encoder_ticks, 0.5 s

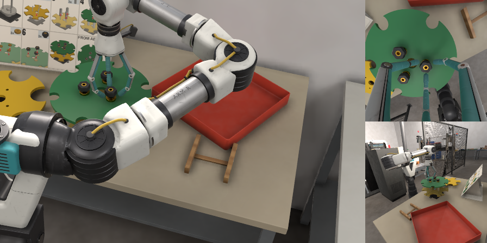R joints 108 47 -88 110 -78 97 43, 449 -135 205, 0 1 -100, -93 -36 0, 44, tips 0 -28 199, 25 14 199, -25 14 199. Torso joints 292. Base. Camera -632 -438 1140, 73 6 -68, 14 -99 7
3275,2587,1043,3304,1163,3155,2534,44,0,-28,199,25,14,199,-25,14,199,292,0,0,2048

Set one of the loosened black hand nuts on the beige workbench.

3334,2587,977,3307,1187,3118,3425,38,0,-23,199,21,12,199,-20,11,199,289,0,0,2048
